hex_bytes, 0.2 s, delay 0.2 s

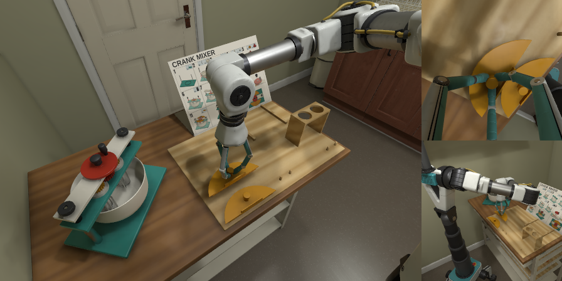R 34 544 420, -1 100 0, 54 0 -84, 11, tips 0 -12 199, 10 6 199, -11 6 199. Base. Camera 616, -3 70 72, 100 5 0

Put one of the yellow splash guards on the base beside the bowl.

68972B66C8077F371FFFF800800800800800800800800800800800800
